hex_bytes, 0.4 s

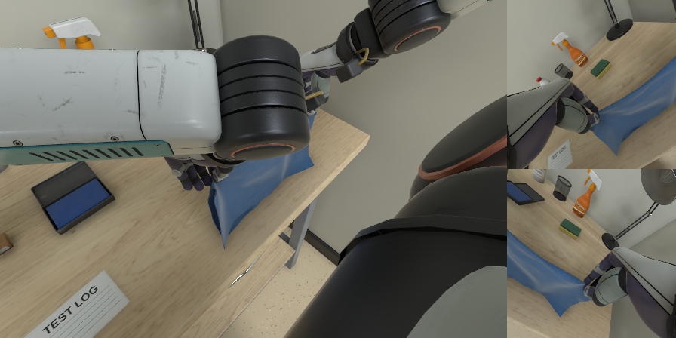R 91 317 399, -1 100 -1, -70 0 71, 0, tips 16 40 122, 21 53 121, 4 50 123, -12 48 119, -28 75 108. L -59 317 247, 0 100 -1, 70 0 -72, 0, tips 18 -45 122, 21 -59 122, 4 -49 124, -12 -48 120, -28 -50 106. Camera 457, 0 78 63, 100 0 0

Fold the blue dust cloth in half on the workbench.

7F1AFF99A8BA7F3819FFF8008008008008008008008008008008008008008008007FB4EE9967557FF803FFF800800800800800800800800800800800800800800800
